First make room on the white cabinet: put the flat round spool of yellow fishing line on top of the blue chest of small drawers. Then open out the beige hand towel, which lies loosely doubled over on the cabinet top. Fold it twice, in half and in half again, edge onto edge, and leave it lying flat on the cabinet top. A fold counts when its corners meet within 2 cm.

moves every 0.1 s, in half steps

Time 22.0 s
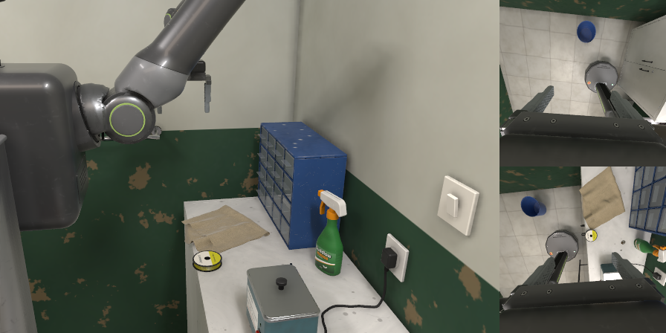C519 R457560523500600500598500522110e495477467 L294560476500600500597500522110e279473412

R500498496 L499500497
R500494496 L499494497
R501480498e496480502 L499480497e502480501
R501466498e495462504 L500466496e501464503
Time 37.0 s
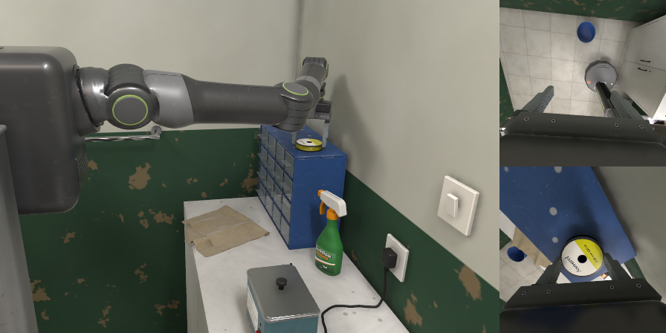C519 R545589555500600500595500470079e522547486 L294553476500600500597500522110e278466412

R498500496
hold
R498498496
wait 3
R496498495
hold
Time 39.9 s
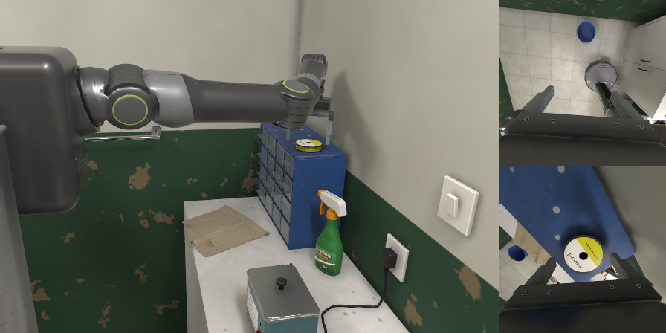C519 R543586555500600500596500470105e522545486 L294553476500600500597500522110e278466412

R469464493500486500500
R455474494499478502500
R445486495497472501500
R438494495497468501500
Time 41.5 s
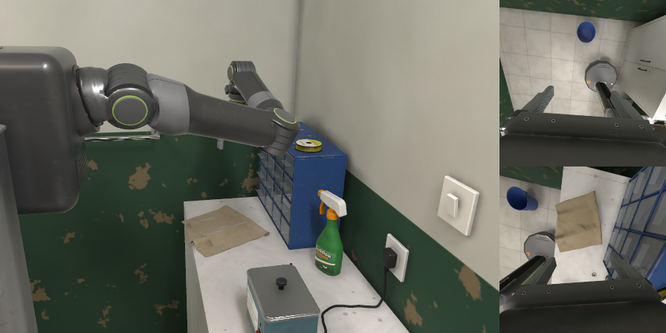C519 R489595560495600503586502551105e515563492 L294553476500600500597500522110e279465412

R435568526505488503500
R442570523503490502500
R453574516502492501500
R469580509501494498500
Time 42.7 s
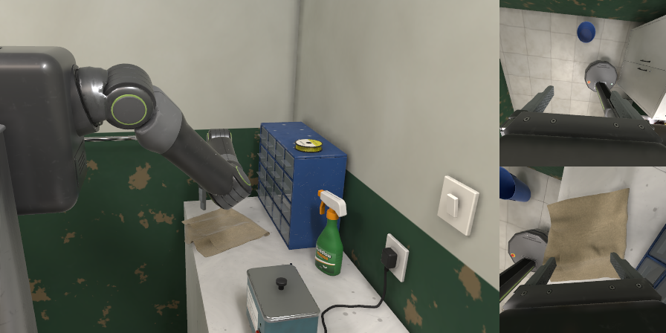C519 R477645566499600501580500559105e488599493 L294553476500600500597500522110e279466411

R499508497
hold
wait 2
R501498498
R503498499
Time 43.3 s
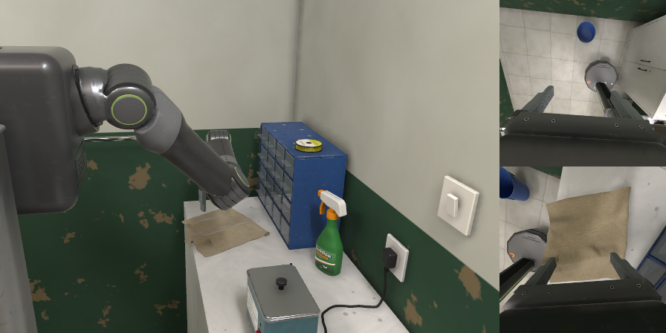C519 R477646566500600500580500559105e487599493 L294553476500600500597500522110e279466411

hold
hold
hold
R499510497
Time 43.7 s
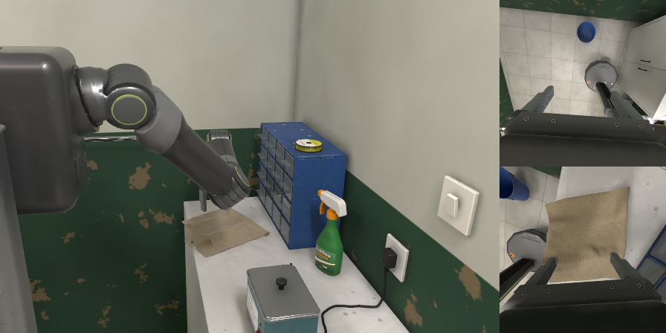C519 R477646566500600500580500559105e487599493 L294553476500600500597500522110e279466411

R499526497
R499544497
R499554497
R499552497
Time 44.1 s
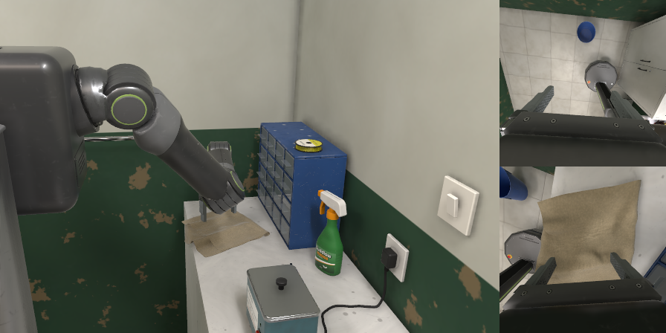C519 R477655566500600500581500559105e484602493 L294553476500600500597500522110e279466411

R499542497
R499530497
R499518497
R499506497
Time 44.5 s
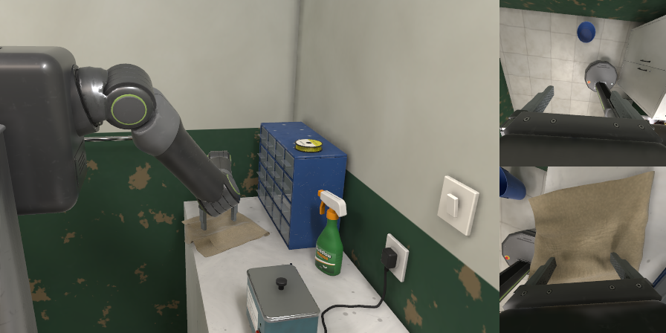C519 R477663566500600500580500559105e482604492 L294553476500600500597500522110e279466411

R501500498
hold
R499498497
hold
R499502497
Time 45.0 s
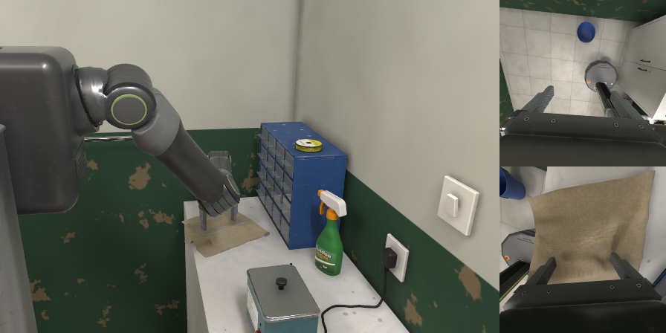C519 R477663566500600500580500559105e481604492 L294553476500600500597500522110e279466411

R499506497
R499508497
R499508497
R501508498
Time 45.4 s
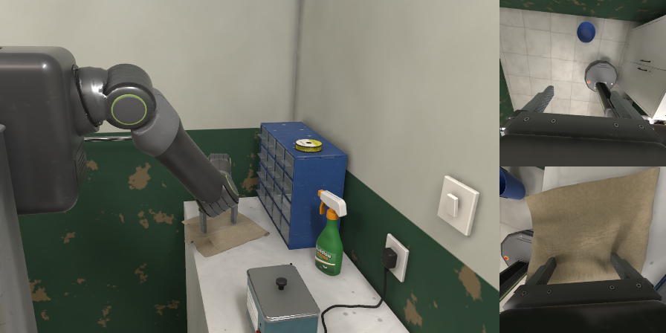C519 R477665566500600500580500559105e481604492 L294553476500600500597500522110e279466411

R500508500
R498506499
R499506497
R500508496
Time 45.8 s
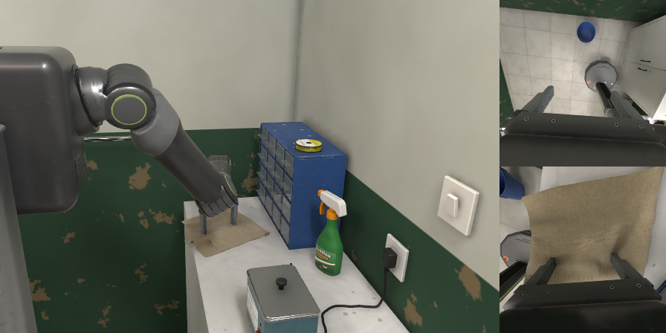C519 R477667566500600500580500559105e480604493 L294553476500600500597500522110e279466411

R499498497
hold
hold
hold
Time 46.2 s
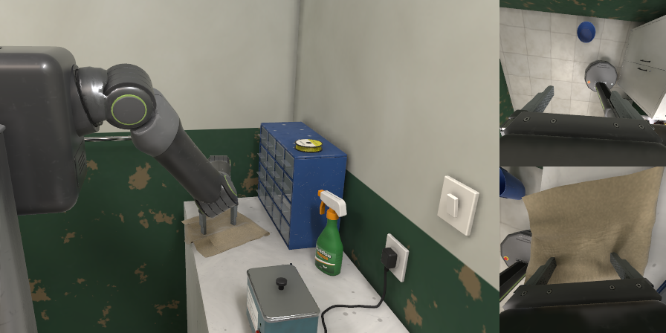C519 R477667566500600500580500559105e480604493 L294553476500600500597500522110e279466412

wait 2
R504500498
R505502499500502500500
R505502499500508500500
R508502498500516500500
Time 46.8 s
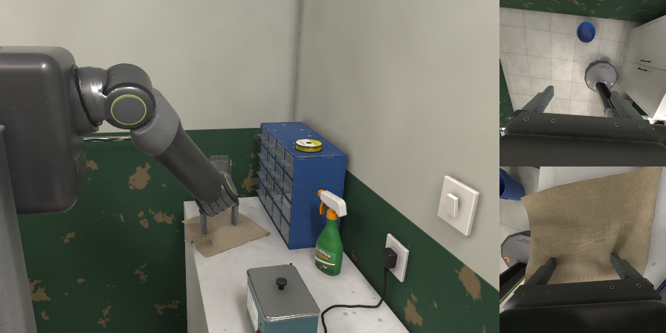C519 R477667566500600500581500558105e480604493 L294553476500600500597500522110e279466412

R508502498500526500500
R504502498500532500500
R504502498500536500500
R504502498500536500500
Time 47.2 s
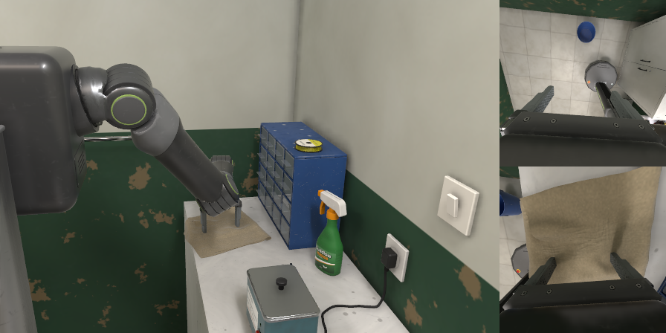C519 R479667566500600500593500538105e481604493 L294553476500600500597500522110e279465412

R504502498500536500500
R505502499500536500500
R505502499500536500500
R505502499500534500500
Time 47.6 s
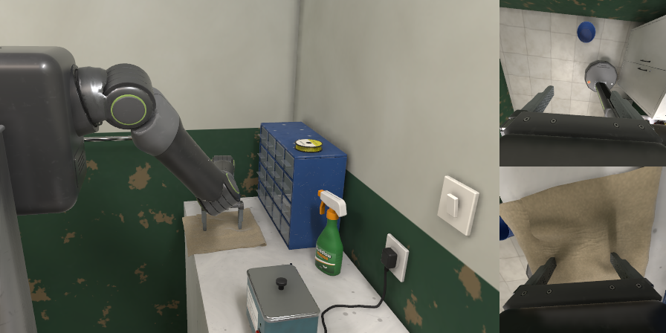C519 R480667566500600500599500512105e481603493 L294553476500600500597500522110e279466412

R505502499500534500500
R505502499500536500500
R501502498500536500500
R495502497500536500500
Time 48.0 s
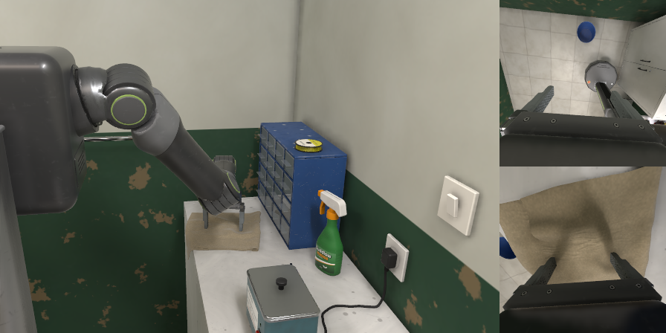C519 R481667566500600500599500486105e482603493 L294553476500600500597500522110e279466412

R489502495500536500500
R487502494501536498500
R487502494501536498500
R489502495500536500500
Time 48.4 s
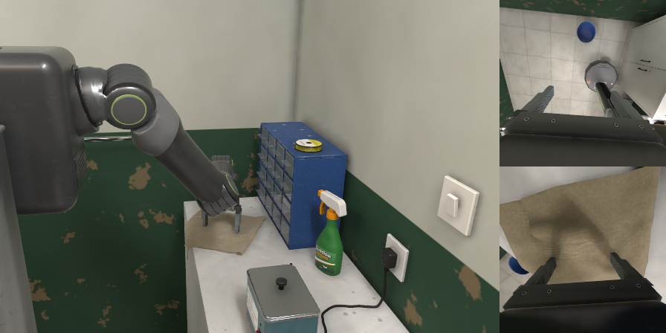C519 R479667566500600500593500464105e481604492 L294553476500600500597500522110e279466412

R492502498500536500500
R495502497500534500500
R499502497500534500500
R504502498500536500500
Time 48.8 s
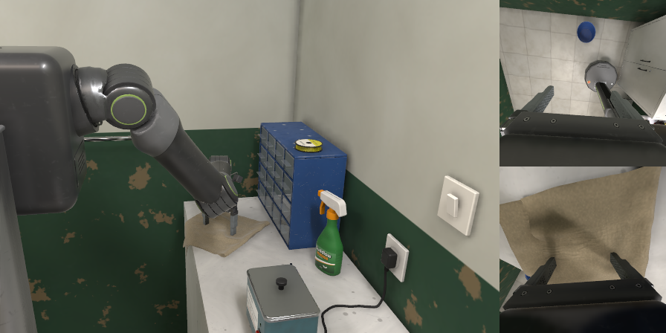C519 R477667565500600500581500441105e480604492 L294553476500600500597500522110e279466412

R507502500500536500500
R509502501500536500500
R513502501500536500500
R517502503500536500500
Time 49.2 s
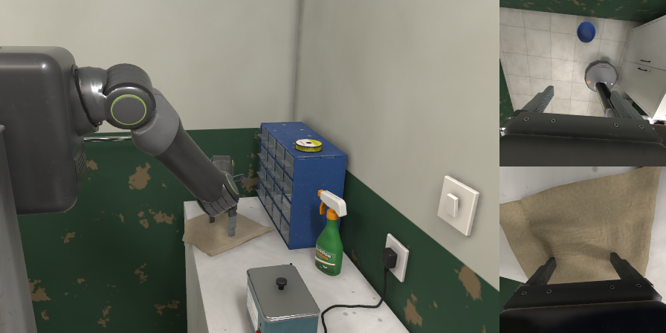C519 R479667566500600500560500420105e481604493 L294553476500600500597500522110e279466412

R520502503500536500500
R521502504500534500500
R517502503500534500500
R512502503500536500500
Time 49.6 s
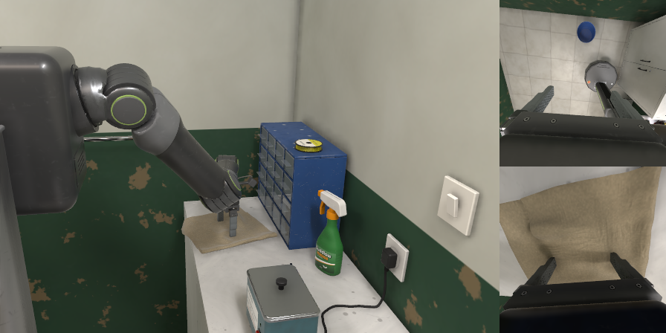C519 R483667567500600500540500408105e482602494 L294553476500600500597500522110e279466412

R507502500500536500500
R503502499500534500500
R498502499500526500500
R498502499500518500500
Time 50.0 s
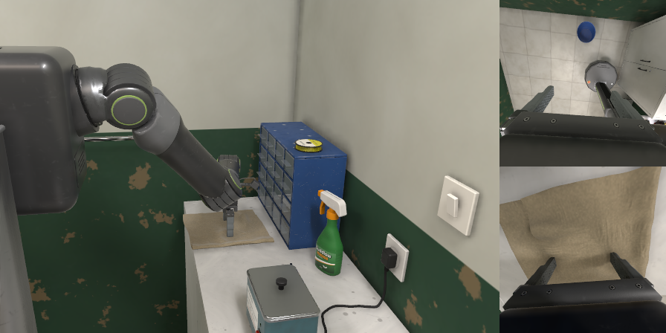C519 R484667568500600500515500401105e483601495 L294553476500600500597500522110e279466412

R499502497500510500500
R499502497
R499502497500502500500
hold
hold
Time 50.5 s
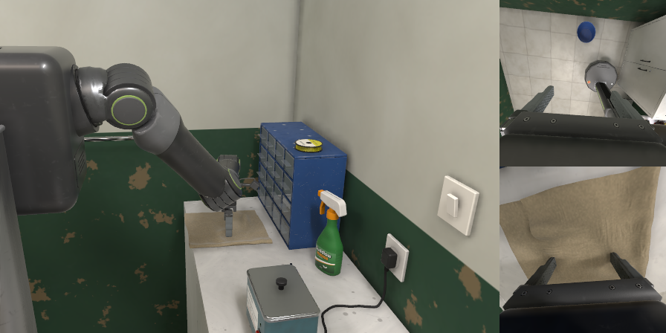C519 R484667568500600500510500400105e483601495 L294553476500600500597500522110e279466412

R505502499
R512502500
R513502501
R513500501
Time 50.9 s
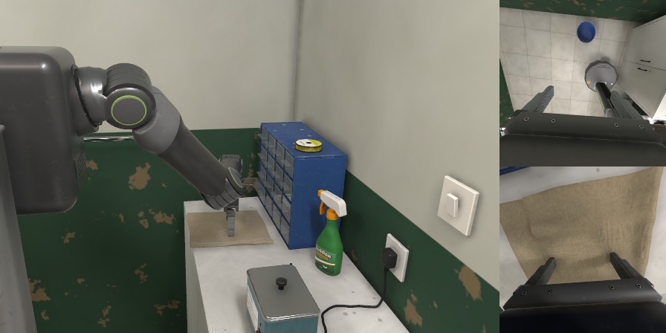C519 R486667568500600500510500400105e483601496 L294553476500600500597500522110e279466412

R510490499
R503476499500498500500
R492458502498492499500
R482448503497486501500
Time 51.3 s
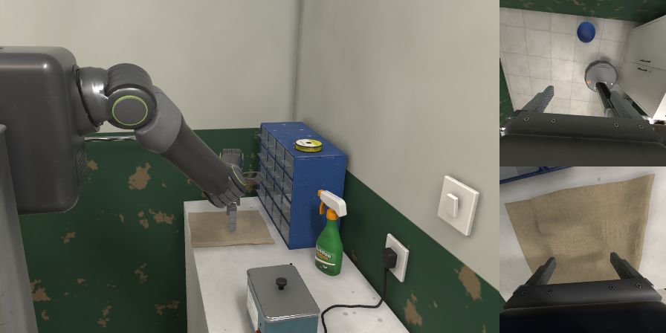C519 R486661569500600499514499401105e485599496 L294553476500600500597500522110e279466412

R471446508497476501500
R465450511497470501489
R459464513497468501500
R458482512499466502475
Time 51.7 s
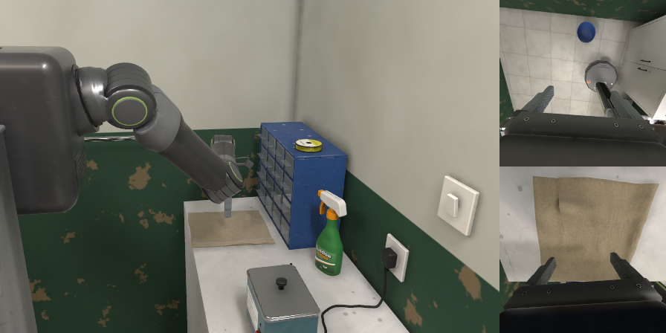C519 R478652572500600498536498407098e483598499 L294553476500600500597500522110e279466411

R457492513502466501500
R459498513502468501475
R459500513500468500500
R459502513500466500486
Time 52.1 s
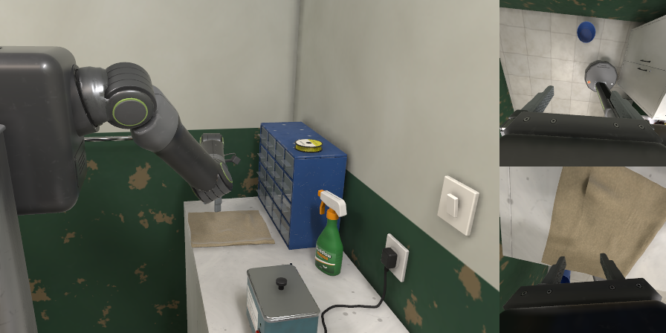C519 R469652575500600498559498419059e476599503 L294553476500600500597500522110e279466411

R457500513502466501500
R459500513502466501487
R462500512503468499500
R460500511503468499493
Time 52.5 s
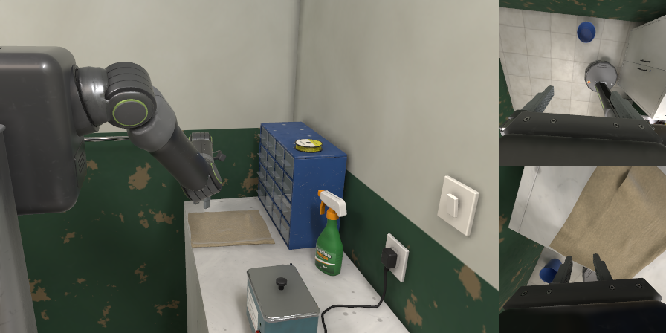C519 R460652579500600500577499437033e470601506 L294553476500600500597500522110e279466411

R469500509502474501500
R477500507502482501500
R489498503500490500500
hold
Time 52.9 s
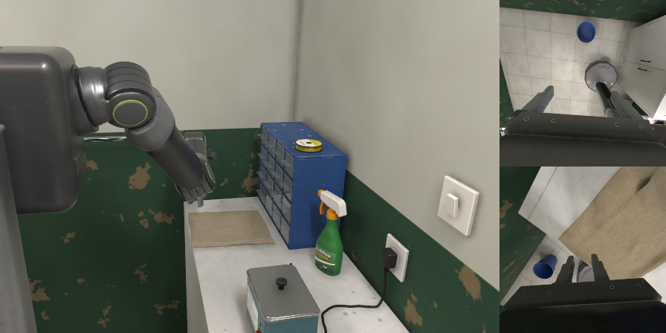C519 R456652580500600500584500446032e465601507 L294553476500600500597500522110e279466411

R499500497
hold
hold
hold
R498508499
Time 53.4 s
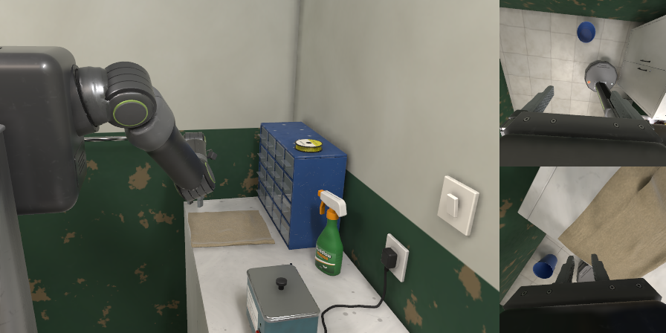C519 R456652580500600500584500446032e465601507 L294553476500600500597500522110e278466411

R497520501
R495532501502500501500
R495538501
R496538500
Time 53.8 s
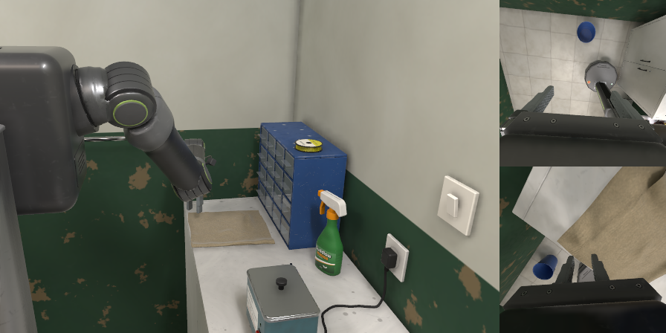C519 R455659581500600500584500446032e463601508 L294553476500600500597500522110e279466411

R497532501
R498524499
R501514498
R502506497
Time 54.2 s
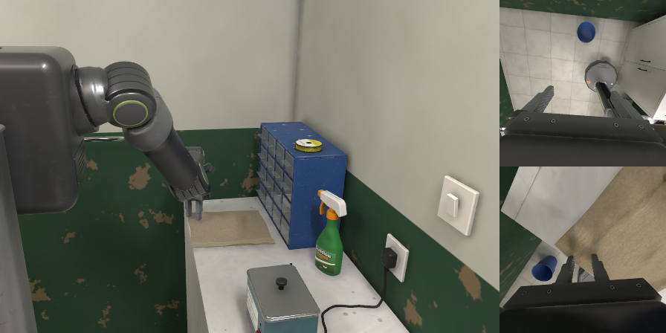C519 R454665581500600500584500446032e461602508 L294553476500600500597500522110e278466411

hold
hold
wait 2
R501502498
R502504497
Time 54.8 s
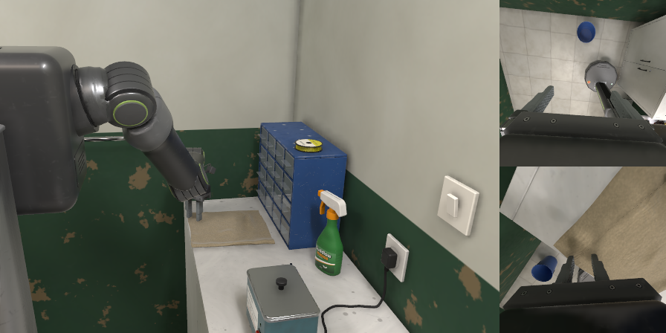C519 R455666581500600500584500446032e461602508 L294553476500600500597500522110e278466411

R502502497
R502502497
R502504497
R502504497
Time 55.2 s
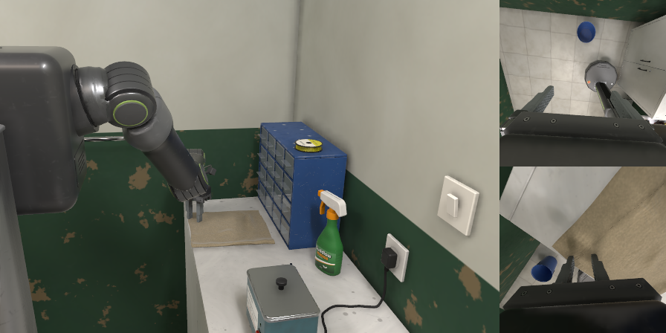C519 R455667581500600500584500446032e461602508 L294553476500600500597500522110e278466411

R503506495
R501498498
hold
hold
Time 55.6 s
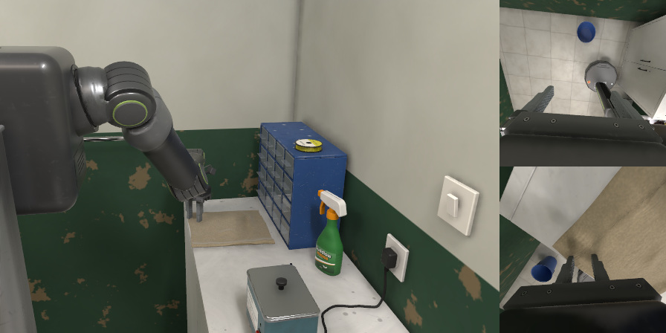C519 R455667581500600500584500446032e461602508 L294553476500600500597500522110e279466411

hold
hold
hold
R501500494
